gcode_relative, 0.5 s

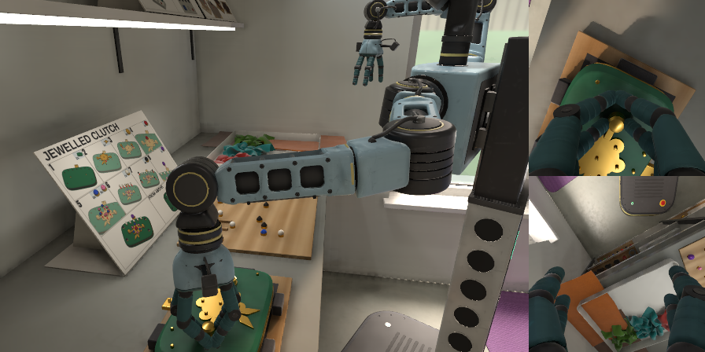R 365 -247 327, 0 0 -100, 0 100 0, 112, tips 19 -66 131, 19 66 131, -19 66 131, -19 -66 131. L 153 727 72, -14 10 -98, 59 80 -1, 0, tips 19 3 130, 19 -6 131, -19 -16 131, -19 15 131. Base. Camera -167 1001 476, 58 -73 -36, -78 -62 0

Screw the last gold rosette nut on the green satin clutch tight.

T2 G91 G1 X1.2 Y1.5 Z1.0 A-0.1 B0.1 C-7.9 S0.0
